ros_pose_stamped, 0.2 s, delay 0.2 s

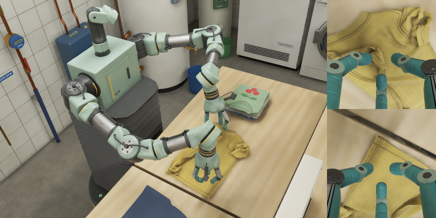R 634 -169 876, -1 0 -100, -100 9 1, 30, tips 0 -23 147, 20 11 146, -20 12 146. L 552 98 885, 27 -5 -96, 94 -19 28, 34, tips 0 25 146, 22 -12 147, -22 -13 147. Base. Camera 1004 -841 1900, -47 59 -65, 82 56 -9
right_pose: {position: {x: 0.6345, y: -0.1690, z: 0.8764}, orientation: {x: 0.675, y: -0.738, z: -0.003, w: 0.004}}
right_gripper: {position: 0.0296}
right_thumb: {thumb_x: 0.0000, thumb_y: -0.0227, thumb_z: 0.1468}
right_index: {index_x: 0.0196, index_y: 0.0113, index_z: 0.1464}
right_middle: {middle_x: -0.0201, middle_y: 0.0115, middle_z: 0.1463}
left_pose: {position: {x: 0.5523, y: 0.0976, z: 0.8852}, orientation: {x: 0.767, y: 0.627, z: 0.091, w: 0.105}}
left_gripper: {position: 0.0341}
left_thumb: {thumb_x: 0.0000, thumb_y: 0.0251, thumb_z: 0.1465}
left_index: {index_x: 0.0216, index_y: -0.0123, index_z: 0.1468}
left_middle: {middle_x: -0.0218, middle_y: -0.0126, middle_z: 0.1465}
base: {forward: 0.0000, left: 0.0000, turn_left: 0.000}

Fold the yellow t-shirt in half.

right_pose: {position: {x: 0.6344, y: -0.1688, z: 0.8766}, orientation: {x: 0.675, y: -0.738, z: -0.003, w: 0.004}}
right_gripper: {position: 0.0295}
right_thumb: {thumb_x: 0.0000, thumb_y: -0.0225, thumb_z: 0.1465}
right_index: {index_x: 0.0192, index_y: 0.0110, index_z: 0.1461}
right_middle: {middle_x: -0.0199, middle_y: 0.0120, middle_z: 0.1465}
left_pose: {position: {x: 0.6096, y: 0.0798, z: 0.8852}, orientation: {x: 0.751, y: 0.650, z: 0.084, w: 0.088}}
left_thumb: {thumb_x: 0.0000, thumb_y: 0.0249, thumb_z: 0.1467}
left_index: {index_x: 0.0212, index_y: -0.0126, index_z: 0.1469}
left_middle: {middle_x: -0.0221, middle_y: -0.0129, middle_z: 0.1466}
